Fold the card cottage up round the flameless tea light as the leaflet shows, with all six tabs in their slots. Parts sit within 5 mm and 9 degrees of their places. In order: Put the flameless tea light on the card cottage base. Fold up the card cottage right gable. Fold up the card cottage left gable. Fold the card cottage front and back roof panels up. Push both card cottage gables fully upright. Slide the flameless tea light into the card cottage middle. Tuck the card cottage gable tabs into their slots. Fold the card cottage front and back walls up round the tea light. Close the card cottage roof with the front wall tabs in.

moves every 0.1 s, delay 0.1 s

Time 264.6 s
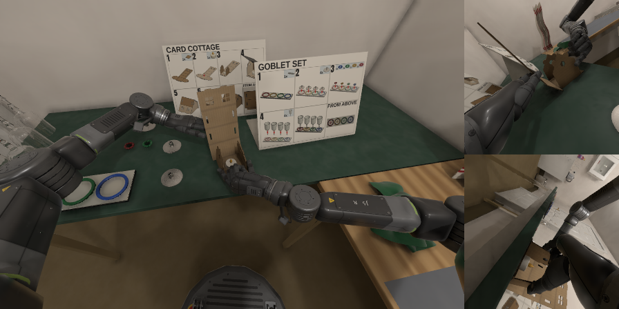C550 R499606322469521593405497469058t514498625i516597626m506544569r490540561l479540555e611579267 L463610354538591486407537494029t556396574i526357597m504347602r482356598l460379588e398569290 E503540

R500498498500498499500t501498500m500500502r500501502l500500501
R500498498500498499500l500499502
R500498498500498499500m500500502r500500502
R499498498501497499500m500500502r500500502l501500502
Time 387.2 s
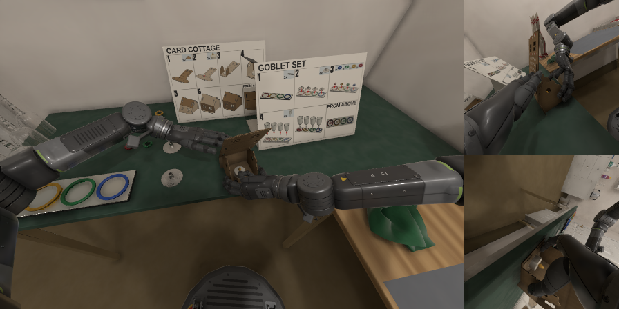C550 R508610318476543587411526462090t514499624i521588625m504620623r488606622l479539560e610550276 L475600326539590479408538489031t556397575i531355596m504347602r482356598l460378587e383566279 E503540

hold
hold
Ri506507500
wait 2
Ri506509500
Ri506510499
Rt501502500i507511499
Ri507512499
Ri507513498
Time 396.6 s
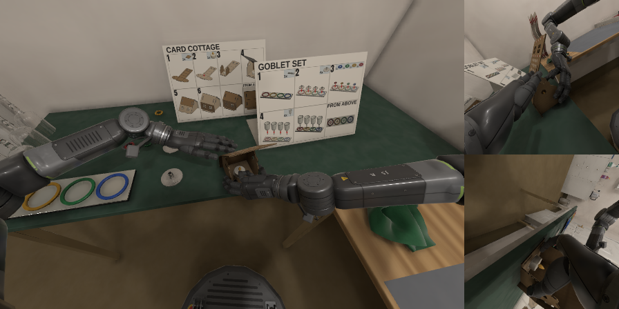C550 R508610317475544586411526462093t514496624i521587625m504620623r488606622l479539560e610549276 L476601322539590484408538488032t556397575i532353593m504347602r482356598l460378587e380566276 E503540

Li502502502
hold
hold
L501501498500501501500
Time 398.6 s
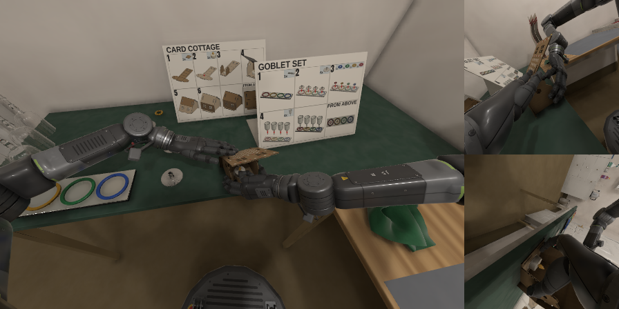C550 R508610317475544586411526462093t514496624i521587625m504620623r488606622l479539560e610549276 L477604319541588477409539488034t556397575i531350588m503346601r482356598l460378587e381568276 E503540

L503504497
L503504497m501501502
L503504497m501502502
hold
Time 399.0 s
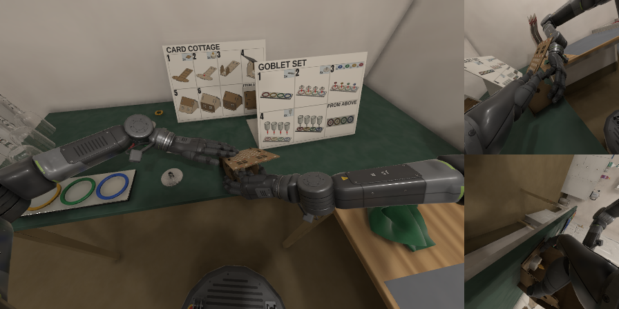C550 R508610317475544587411526462093t514496624i521587625m504620623r488606622l479539560e610549276 L477605319541588478409539488034t556397575i531350588m504345600r482356598l460378587e381568276 E503540

hold
L502503497i501500500
L502504497
L502505496m500502503e502496503
L502505496i500501502
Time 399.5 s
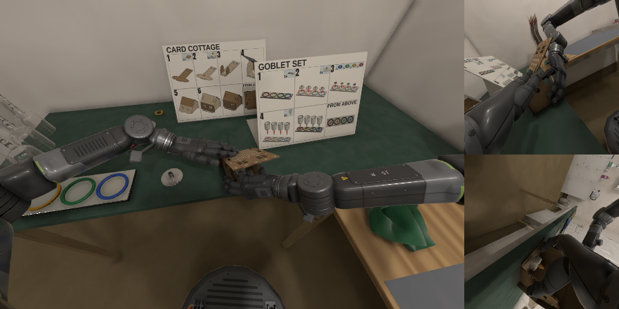C550 R508610317475544586411526462093t514496624i521587625m504620623r488606622l479539560e610549276 L477605319541588478409540488034t556397575i531349587m504345599r482356598l460378587e381569276 E503540

Li500501501m500503504
R501505499
hold
Li501501502
hold
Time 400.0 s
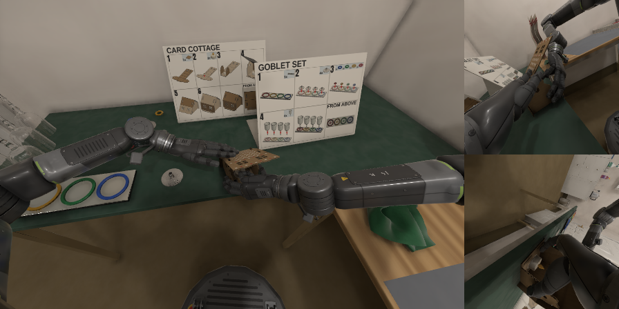C550 R508610318475544586411526462093t514496624i521587625m504620623r488606622l479539560e610549276 L477606318542588478409540488035t556397575i530349586m503344599r482356598l460378587e381568276 E503540

L502503499i501500501m500503503
L502500500
L501498501m500503504
L500497502m500503504
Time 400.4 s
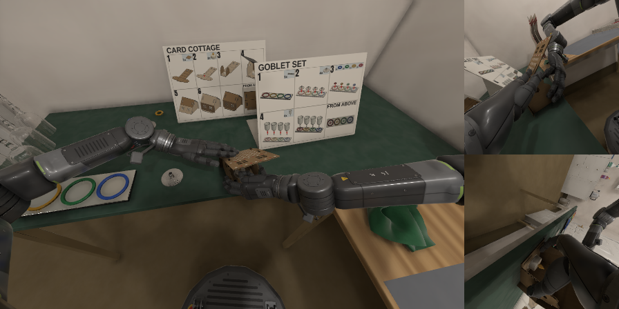C550 R508610318475544587411526462093t514496624i521587625m504620623r488606622l479539560e610549276 L477606319541588477409540488035t556397575i531349586m503345599r482356598l460378587e381568276 E503540

Ri506512498 L499496502
L499495503
Ri506512499 L499495503m501501502
Ri506510499 L500495503i500500501m501500500
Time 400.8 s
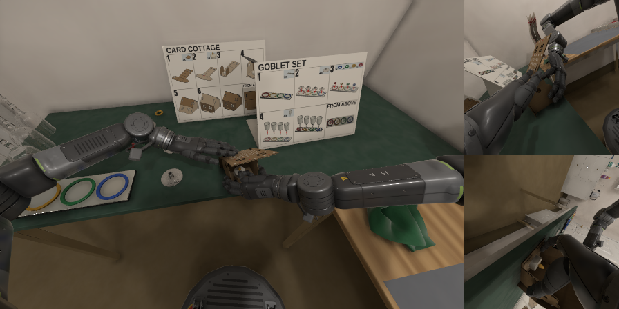C550 R508610318475544587411526462093t514496624i521588625m504620623r488607622l479539560e610549276 L477604320539589477408538489033t556397575i531350588m503346602r482356598l460378587e381567277 E503540

Ri505508500 L500495502
hold
Ri505507500
hold
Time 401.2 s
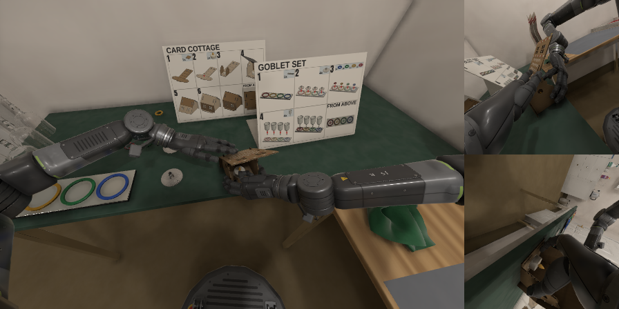C550 R508610318475544586411525462093t514496624i521587625m504620623r488606622l479539560e610549276 L477603321539589477408537489032t556397575i531350588m504349605r482356598l460378587e382567277 E503540

hold
Ri506508500 L499497501t499501502
Ri506509500 L499495502
L499493503
Ri506511499 L499494502t500500501
Ri506510498 L499496502
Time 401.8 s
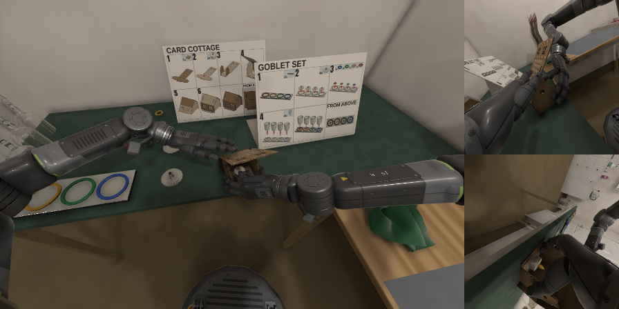C550 R508610318475544586411525462093t514496624i521587626m504620623r488606622l479539560e610549276 L476602322539589477408537489033t555398577i531350588m504349605r482356598l460378587e382566278 E503540

Ri506509498
Lt499500501
Ri506510499
Ri506508500 Lt499501501
Ri506506500 L501496499t499501502
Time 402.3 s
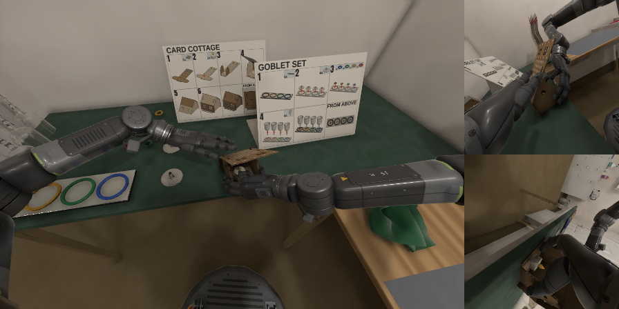C550 R508610318475544587411526462093t514496624i521588625m504620623r488606622l479539560e610549276 L476601322539589477408537489033t554398578i531350588m504349605r482356598l460378587e382566278 E503540

Ri506504501 L503490500t500501501
Ri505503501 L505482500t501500499
Ri505503501 L507477499500499500500t500499499
Ri505505500 L511474497501498501500e500485504
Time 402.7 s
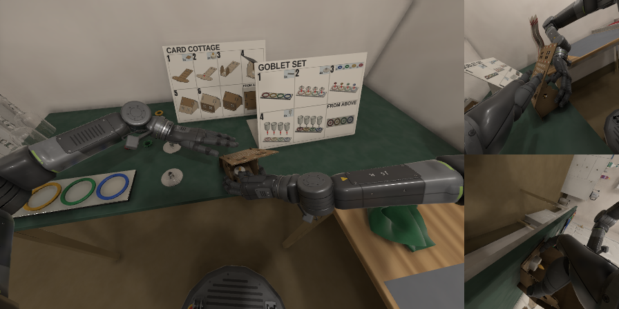C550 R508610317475544586411525462092t514496624i521586626m504620623r488606622l479539560e610549276 L477597322539589477408537489034t554399579i531350588m504349605r482356598l460378587e382565279 E503540

Ri506507500 L515474495501496502500
Ri506510499 L517475493502495502500t499501501
Ri506512499 L517479491501495502500
L515483490501495501500t500501500
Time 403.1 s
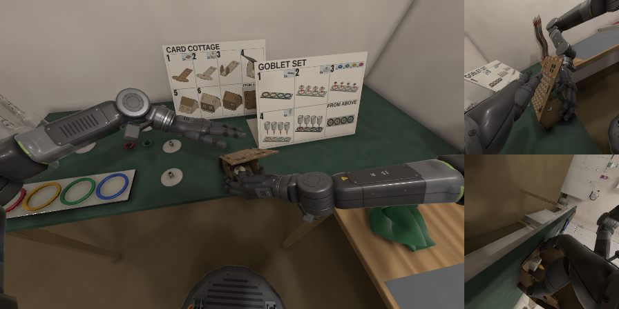C550 R508610317475544586411525462093t514496624i521587626m504620623r488606622l479539560e610549276 L483586320538591481408535484034t553399579i531350588m504349605r482356598l460378587e382558280 E503540

L512489492501496501500t501499499
L508493495t501499498
Ri505510498 L504496497t501499499
Ri505509498 Lt500500501
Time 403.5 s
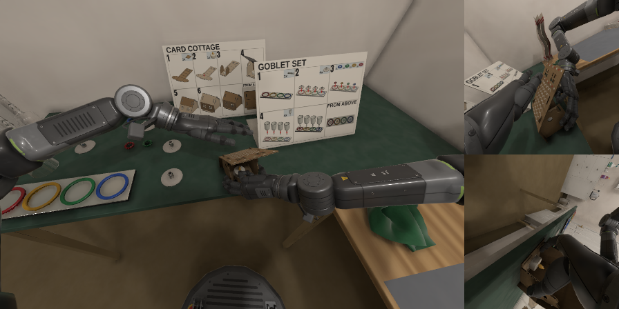C550 R508610317475544586411525462093t514496624i521587626m504620623r488606622l479539560e610549276 L487583318537591483408534481033t554398578i531350588m504349605r482356598l460378587e383556281 E503540

hold
Ri506510499 Lt499501502
Ri505507500 Lt499501502i495506509
Ri505504501 Lt499500501i494504507
Ri505502501 Lt500500499i494503505
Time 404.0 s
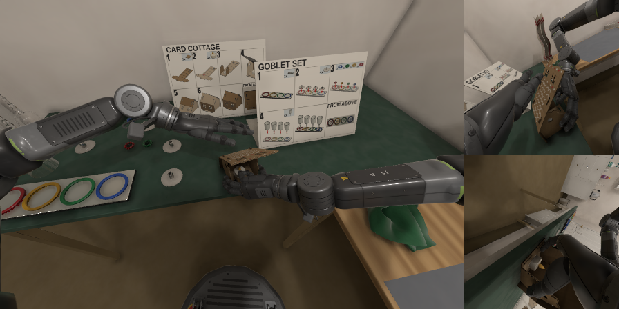C550 R508610317475544587411526462093t514496624i521588625m504620623r488606622l479539560e610549276 L487583318537591483408534481033t554399580i528353593m504349605r482356598l460378587e383556281 E503540

Ri505501501 Lt500500499i496506507
Ri505502501 Lt500501501i498507508
Ri506504501 Lt500500501
Ri506506500 Lt501499499i500504505
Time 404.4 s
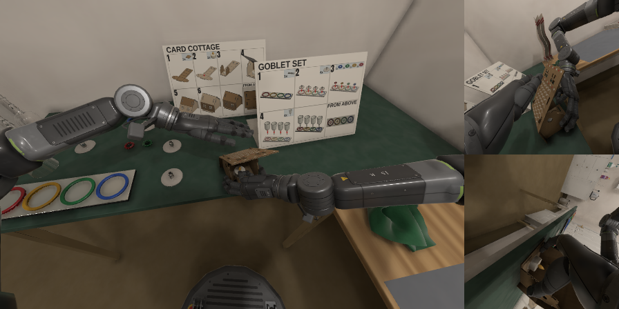C550 R508610317475544586411525462092t514496624i521586626m504620623r488605623l479539560e610549276 L487583318538591483408534481030t554399580i523359600m504349605r482356598l460378587e383556281 E503540

Ri506509499 Lt500499499i500505505
Ri506509499 Lt499501501i499506506
Ri506509499 Li499508507
Ri506510499 Lt500501501i499508506
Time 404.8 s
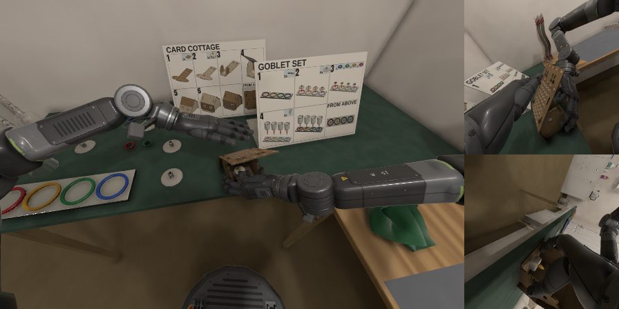C550 R508610317475544586411525462092t514496624i521586626m504620623r488606622l479539560e610549276 L487583318537591483408534481026t553399581i523367608m504349605r482356598l460378587e383556281 E503540

Lt501499498i500507505
Lt502498497i500506505
Ri506510498 Li500505503
L500500499i499505503
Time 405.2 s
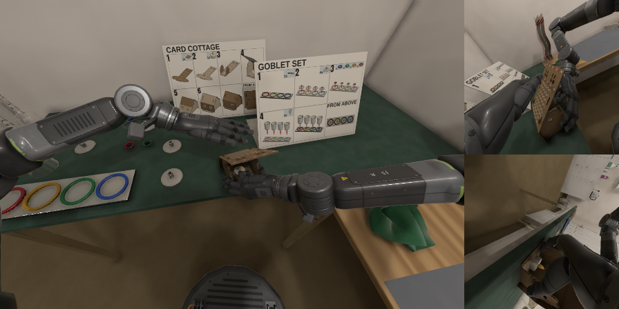C550 R508610317475544586411525462093t514496624i521587625m504620623r488606622l479539560e610549276 L487583318537591483408534481021t554399579i522375614m504349605r482356598l460378587e383556281 E503540

Ri507511499 L501501498t499501501i499509505
Ri506508500 L502501497i499510505
Ri506505500 L502501497i500510505
Ri506504501 L501501497i500507503
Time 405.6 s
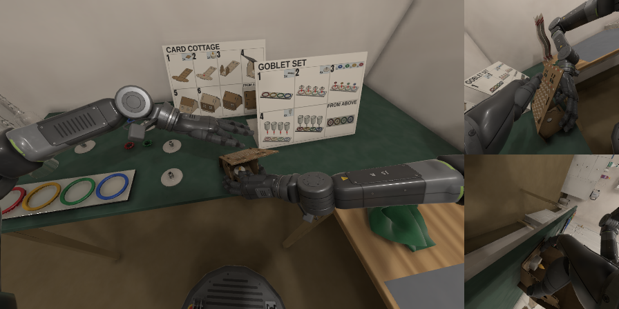C550 R508610317475544587411525462093t514496624i521588625m504620623r488606622l479539560e610549276 L487584317538591483408534481015t554399579i521387621m504349605r482356598l460378587e383556281 E503540

Ri505503501 L500501497
Ri505503501 L500501498
Ri506505500
Ri506507500
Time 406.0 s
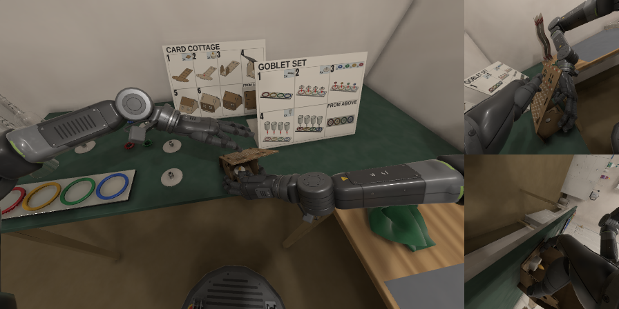C550 R508610317475544586411525462092t514496624i521586626m504620623r488606623l479539560e610549276 L487584317538591483408534481012t554399579i521394624m504349605r482356598l460378587e383556281 E503540

Ri506509499
Ri506511499
L500499498
Ri506511499 L501501497
L501502495
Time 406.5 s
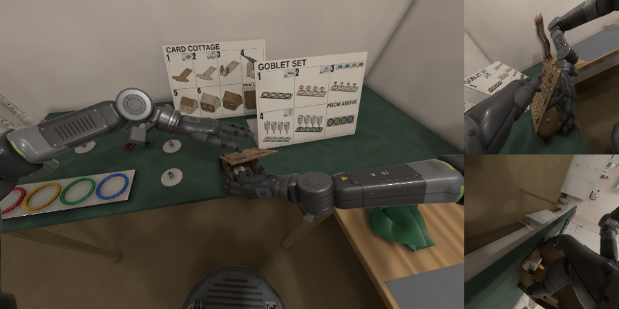C550 R508610317475544586411525462093t514496624i521587626m504620623r488606622l479539560e610549276 L487584316537591483408534481012t554399579i521394624m504349605r482356598l460378587e382556281 E503540

Ri506511498 L502504495501500500500
L501504495502499501500
Ri506512499 L501504495503499501500
Ri506509499 L500504495504498501500
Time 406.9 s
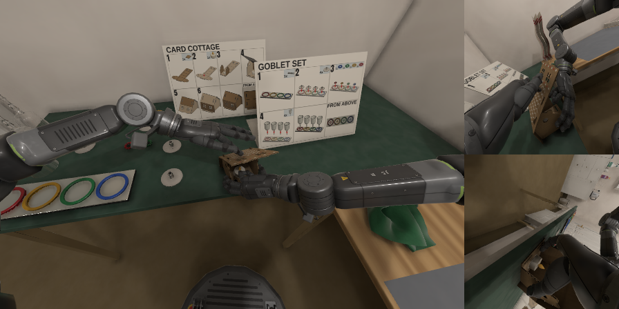C550 R508610317475544587411525462093t514496624i521588625m504620623r488606622l479539560e610549276 L488586315537592486408534481013t554399579i521394624m504349605r482356598l460378587e382556280 E503540

Ri506507500 L501504494506498501500
L501505494507498502500i500502501
Ri506505500 L501504495506498502500i500503501e496493496
Ri505505500 L501503496505498501500i500505502
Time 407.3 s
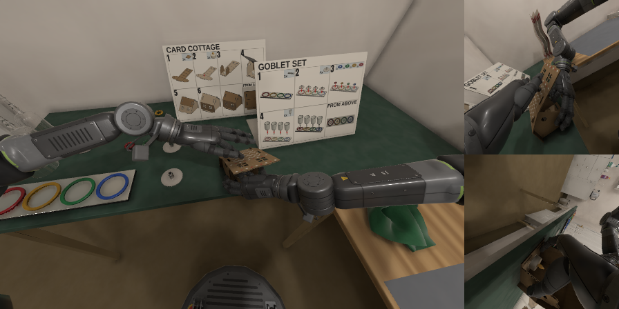C550 R508610317475544587411525462093t514496624i521587625m504620623r488606622l479539560e610549276 L488588314536593493408534481013t554399579i521393624m504349605r482356598l460378587e380556278 E503540

Ri505504501 Li500506502
Li501507502
Li501507503
Ri505507500 Li502506502
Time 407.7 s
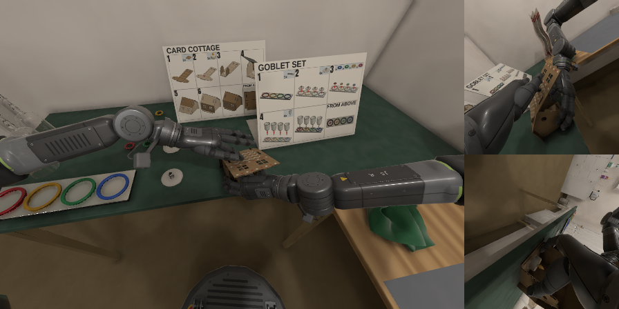C550 R508610318475544586411525462092t514496624i521586626m504620623r488606622l479539560e610550276 L488588313536593497408535481013t554399579i521394624m504349605r482356598l460378587e379555278 E503540

Ri505509499 Li502506502
Ri506510499
Rt499497500i505509498m500507498r500504499 Li501503501
Rt498493499m500508497r498513495 Li501501500
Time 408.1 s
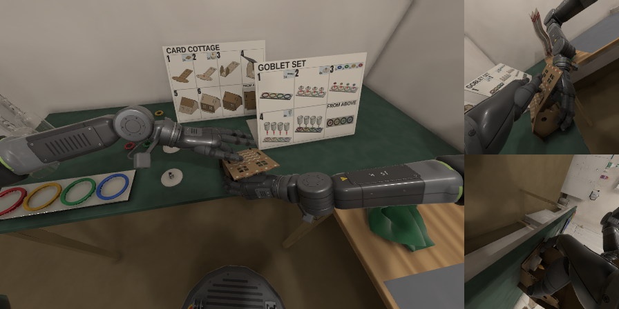C550 R508610318475544586411525462093t514496624i521587626m504620623r488606622l479539560e610549276 L488588313536593497408535481011t554399579i522396625m504349605r482356598l460378587e379555277 E503540

Ri506509498m500508497r498513495 Li500498499
Rt499495499i506509499m500505498r498513494 Li499495498
Ri506506501r500505498 Li499494498
Ri505502501r501500500 Li499494498
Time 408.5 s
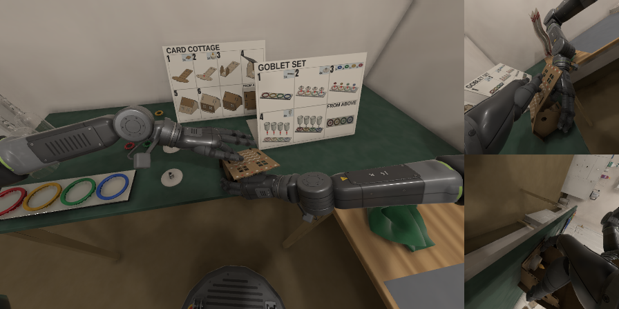C550 R508610318475544587411525462096t513488623i521588624m504630619r486622616l479539560e610549276 L488589313536593497408535481013t554399579i521393624m504349605r482356598l460378587e379555277 E503540

Ri505500501 Li500495498
Ri505502501r500498501 Li501499500
Ri505502501 Li502504502
Ri505504501 Li502510504
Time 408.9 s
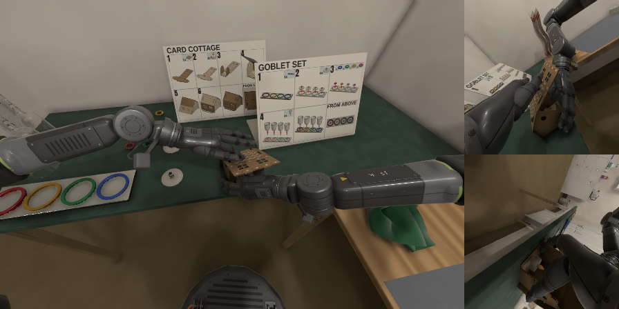C550 R508610317475544586411525462096t513488623i521585626m504630619r487620617l479539560e610549276 L488589313536593497408535481015t554399579i520389622m504349605r482356598l460378587e380555277 E503540

Ri506507500 Li503509503
Ri506510499 Li503509503
Ri506509498 Li503508503
Ri506507498 Li502506502
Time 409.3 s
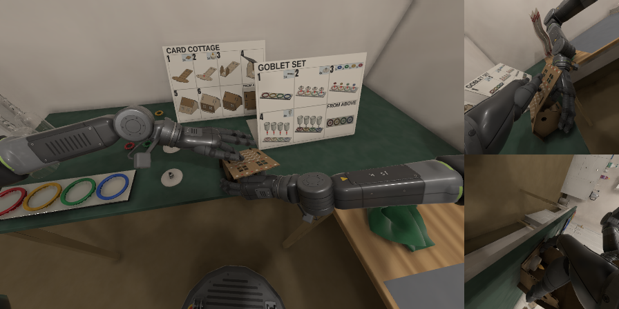C550 R508610318475544586411525462096t513488623i521587626m504630619r487620617l479539560e610549276 L488589313536593497408535481012t554399579i522394624m504349605r482356598l460378587e379555278 E503540

Ri506508498 Li500506502
Ri506508499 Li498506502
R501504498i506506500 Li497506502
R501503498i505502501 Li497506502
R501501498500500499500i505499501 Li497505501
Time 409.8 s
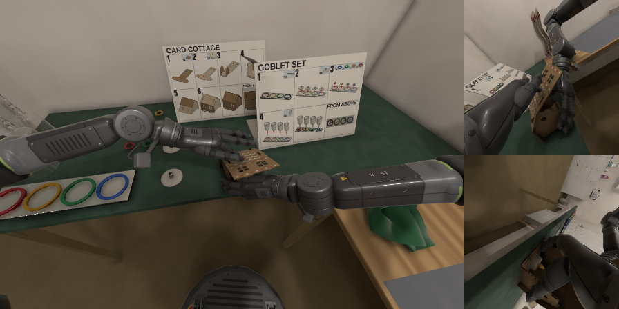C550 R508610318476544587411525462096t513488623i521588624m504630619r487620617l479539560e610550276 L489588313536593497408535481012t554399579i520395625m504349605r482356598l460378587e379555277 E503540

R501500498i504497502 Li499503501
R501499498i503496502 Li501501500
R502498498501500499500i502497501 Li503504501
R503497496501500500500i500501500 Li505503501
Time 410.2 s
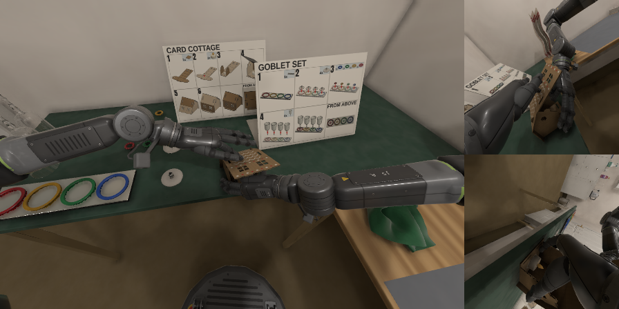C550 R508610317475544587411525462096t513488623i523585626m504630619r487620617l479539560e611549275 L488588313536593497408535481012t554399579i519396625m504349605r482356598l460378587e380555277 E503540

R505498491502499501500i497504499 Li506499500
R506498487i496505498 Li505496499
R507497485501499501500i498502499r500501499 Li502494498
R507496485501500501500 Li497495498
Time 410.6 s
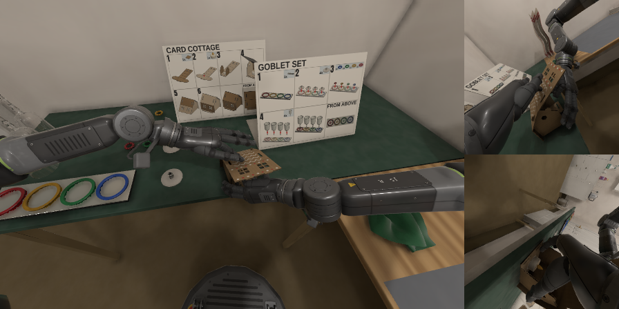C550 R510609313474542587411525461096t513488623i520589625m504630619r487620617l479539560e614551272 L488588313536593497408535481013t554399579i526393624m504349605r482356598l460378587e379554277 E503540

R507497485501500501500r499501499 Li493497498
R508497486501500502500 Li492502500
R513497490500501501500 Li493507502
R520496496499502501500 Li496506502
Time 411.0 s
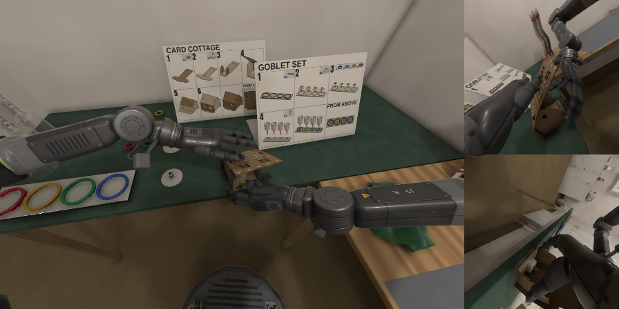C550 R513608308473540588411523462096t513488623i521589625m504630619r486621616l479539560e617552268 L488589313536593497408535481014t554399579i518390622m504349605r482356598l460378587e379555277 E503540

R528494500498503501500 Li501505502
R535493503498504501500 Li507506503
R538493504498506501500
R538493505499507500500 Li507506502
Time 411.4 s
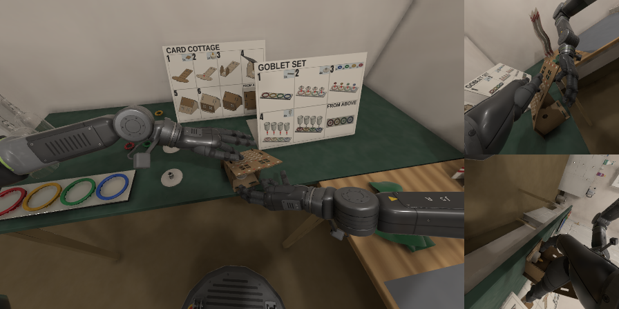C550 R524606309477542588409522465096t513488623i521589625m504630619r486621616l479539560e624550257 L488589313536593497408535481013t554399579i520394624m504349605r482356598l460378587e379555277 E503540

R535494506499507500500 Li506507502
R529494506499506500500 Li504505502
R522495506499504501500 Li499506502
R514496504499503500500 Li494505502
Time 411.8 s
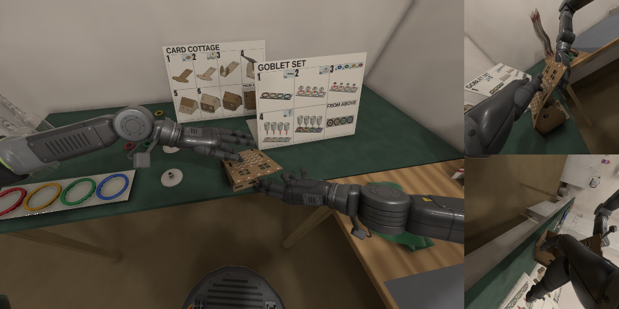C550 R537604311484543589406521473096t513488623i521589625m504630619r486621616l479539560e630546244 L488588313536593497408535481012t554399579i526396625m504349605r482356598l460378587e379555277 E503540

R507498502 Li493505501
R502499500 Li493502500
R500499499500500500500 Li494497498
Li497493497
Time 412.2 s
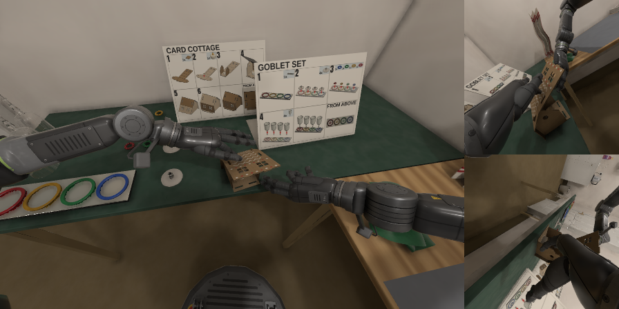C550 R540603312485544589405520474096t513488623i521589625m504630619r486621616l479539560e631544241 L488588313536593497408535481010t554399579i518399625m504349605r482356598l460378587e379555277 E503540

Li502494498
Li507494499
Li508494498
Rt511507503i501506499m500501499 Li508495498
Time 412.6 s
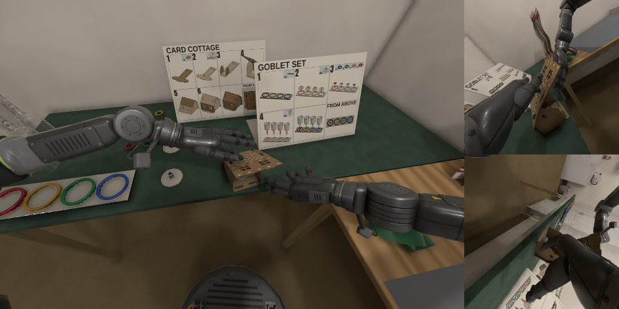C550 R540603312485544589405520474096t513488623i521589625m504630619r486621616l479539560e631544241 L488589313536593497408535481013t554399579i520393623m504349605r482356598l460378587e379555277 E503540

Rt542531501i502522495m500506497r500503498l500499504 Li507500500
Rt560561486i504539486m500515491r499511493l498502521 Li501504502
Rt548583464i505541478m501517489r498514491l489533543 Li496505502
Rt506586453i504528481m501512491r497517486l484572530 Li492505502
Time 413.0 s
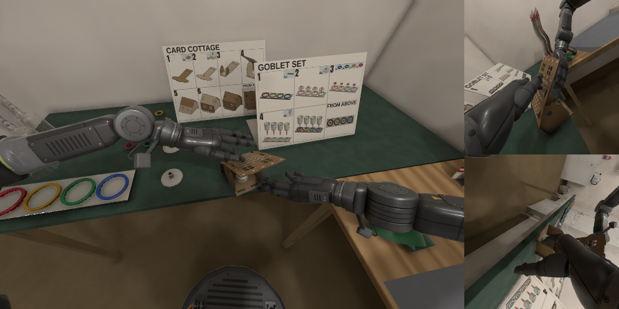C550 R540603312485544589405520474077t574544611i524626613m504644611r485631610l478543585e631544241 L488589313536593497408534481013t554399579i525392624m504349605r482356598l460378587e379555277 E503540

Rt484558464m500509491r498512489l483575506 Li493505501
Rt480529482i501507493r499508492
Rt489507497i498497504m500499500r499503497l498516489 Li500499500
Rt496491507i492470521m499470519r500485512l499502498 Li502500500
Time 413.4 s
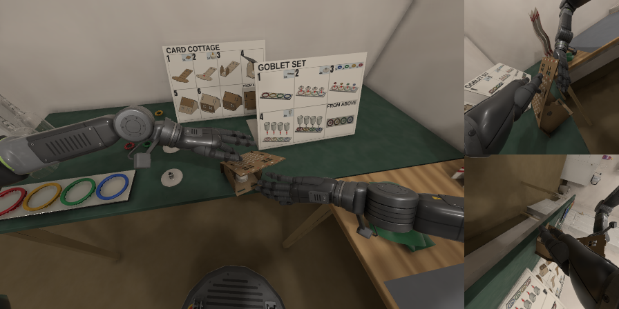C550 R540603312485544589405520474031t560601575i527640600m504652603r483643599l461616592e631544241 L488589313536593497408534481011t554399579i518397625m504349605r482356598l460378587e379555277 E503540

Rt491476513i490436528m500418515r503439521l503471513 Li503500500
Rt482462510i493420517m502400476r506405493l512432501 Li502499500
Rt470456499i498438503m503428454r507418458l516427472 Li501500500
Rt475466493i502468496m502473461r501459448l509454460 Li500500501
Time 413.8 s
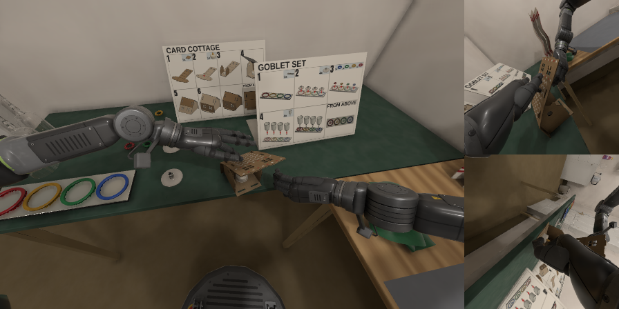C550 R540603312485544589405520474000t544573588i516568628m505555604r490561610l472566601e631544241 L488589313536593497408534481012t554399579i521395624m504349605r482356598l460378587e379555277 E503540

Rt483479496i501490498r501491473l505487470 Li500499500
Rt492494496i501496499m500499494r501500491l503500488
Rt496498498r501500496
R496501498500499501500l501500497 L500497499
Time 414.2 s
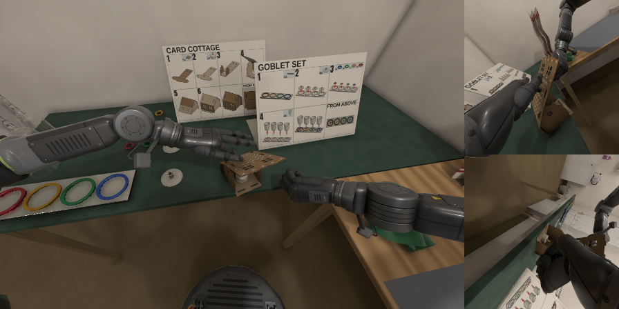C550 R540603312485544589405520474000t523546582i517550625m506544577r490540569l477539562e631544241 L488589313536593497408534481012t554399579i521395624m504349605r482356598l460378587e379555277 E503540

R491502495500498502500t499499499r500500498 L499495500499500500500
R485504492500496504500m500500499l500500499 L499493501498501500500
R481504490499494505500 L500492502497501500500
R478505490499493505500 L500492502497501499500
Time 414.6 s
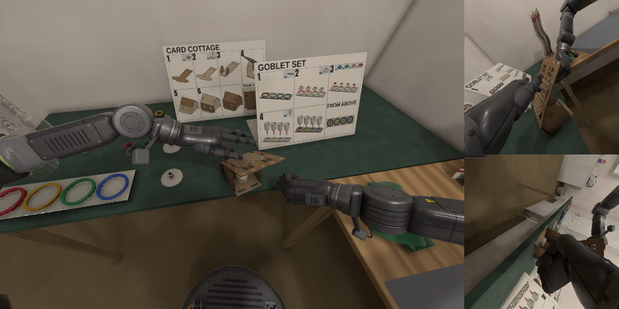C550 R536605310481543588406517471000t522545581i517548625m506543575r490540566l478538560e630547242 L488587313536593495408534481012t554399579i521394624m504348605r482356598l460378587e380554278 E503540

R477505491499493505500 L500492503497501499500
R475505493499495506500 L499494505497501499500
R474504495499496506500 L499494507498501500500
R474504497499497506500 L498496508498501500500
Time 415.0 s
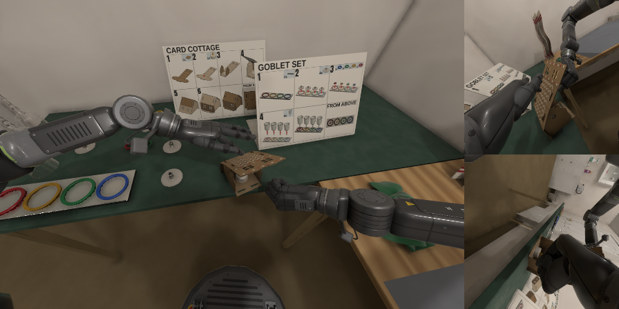C550 R527607307471543585407509463000t522545581i517548625m506543574r490540566l477539560e629553247 L488585315536593491408534480012t554399579i521394624m504348605r482356598l460378587e381554279 E503540

R473504497500498506500 L498496509
R474505498499498506500 L498497509498501499500
R475505499499498505500 L498497509
R478506501 L498498507
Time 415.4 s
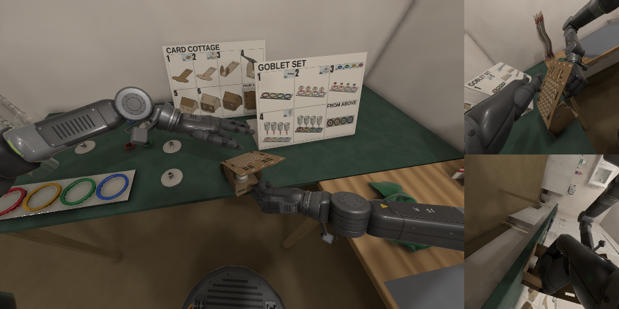C550 R515609307464542583408501460000t522545581i517548625m506543574r490540566l477539560e624564254 L488583319537592488408534481012t554399579i521394624m504348605r482356598l460378587e383555281 E503540

R480506503500499502500 L498499506499500500500
R485506504
R490504504
R495504502
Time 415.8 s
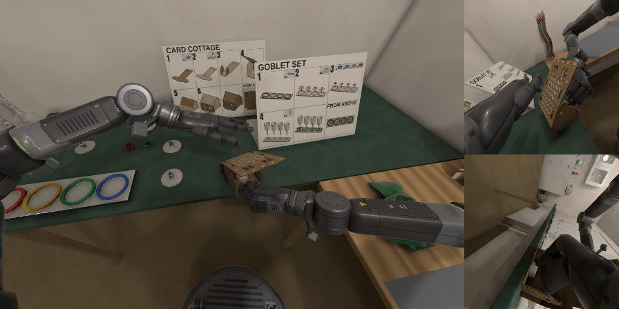C550 R509612308463542583409499459000t522545581i517548625m506543574r490540566l477539560e621568259 L487584321537592487408534481012t554399579i521394624m504348605r482356598l460378587e383556281 E503540

R499504501
R500504500
R500504499
R500503499
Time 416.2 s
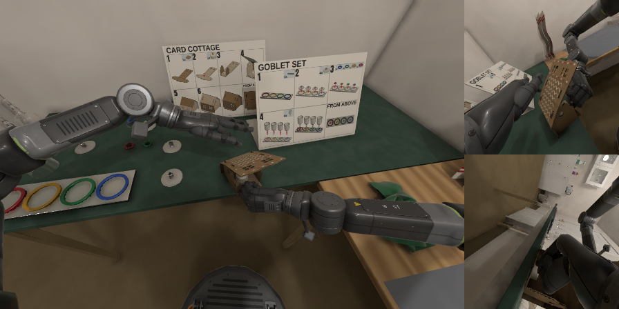C550 R508614309463541583409499459000t522545581i517548625m506543574r490540566l477539560e620570260 L487583321537592487408534481013t554399579i521394624m504348604r482356598l460378587e383556281 E503540

hold
hold
R499501501 Lm500498497
R498501503500501500500
R497501507
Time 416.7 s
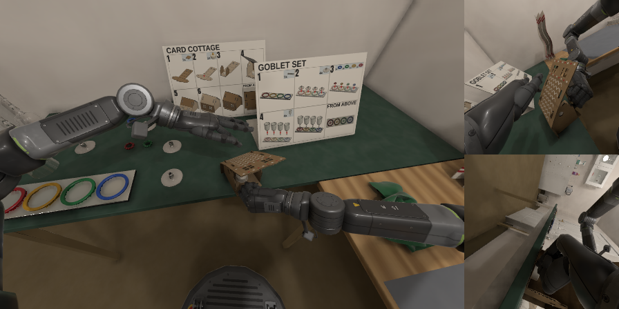C550 R508614309462541583409499459000t522545581i517548625m506543574r490540566l477539560e619571260 L487583321537592487408534481012t554399579i521394624m504349605r482356598l460378587e383556282 E503540

R497501509500502499500i499500500
R496501511
R495501511500502500500
R495501511
